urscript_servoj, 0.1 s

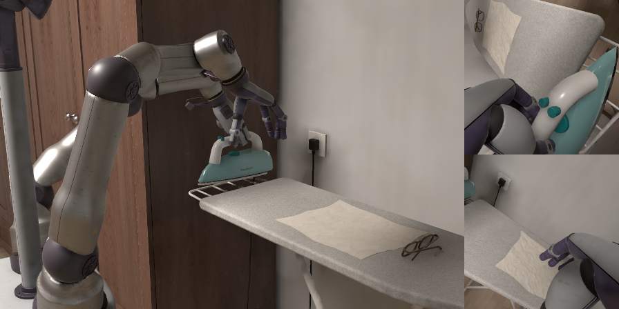R joints -33 11 94 -38 55 38, 499 -143 1158, 0 0 -100, 100 9 0, 106, tips 16 -12 136, 28 115 137, 5 116 138, -18 116 134. L joints -4 46 41 -10 66 -97, 701 329 1021, 46 45 -77, -16 89 43, 16, tips 17 -35 136, 24 -65 138, 5 -70 138, -13 -70 134. Camera -211 -1342 1488, 46 85 -26, 88 -48 -1
servoj([-0.5703, 0.1984, 1.6331, -0.6705, 0.9646, 0.6567]) # right
rq_move(0) # right
set_thumb([0.016, -0.012, 0.136]) # right
set_index([0.028, 0.115, 0.137]) # right
set_middle([0.005, 0.116, 0.138]) # right
set_ring([-0.018, 0.116, 0.134]) # right
servoj([-0.0630, 0.8107, 0.7071, -0.1723, 1.1503, -1.6874]) # left
rq_move(217) # left
set_thumb([0.017, -0.035, 0.136]) # left
set_index([0.024, -0.065, 0.138]) # left
set_middle([0.005, -0.070, 0.138]) # left
set_ring([-0.013, -0.070, 0.134]) # left

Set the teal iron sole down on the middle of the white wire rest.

servoj([-0.5705, 0.1969, 1.6346, -0.6707, 0.9644, 0.6570]) # right
servoj([-0.0509, 0.8107, 0.7517, -0.1576, 1.1204, -1.7385]) # left
rq_move(253) # left
set_thumb([0.013, -0.058, 0.127]) # left
set_index([0.023, -0.050, 0.132]) # left
set_middle([0.005, -0.060, 0.134]) # left
set_ring([-0.013, -0.064, 0.132]) # left
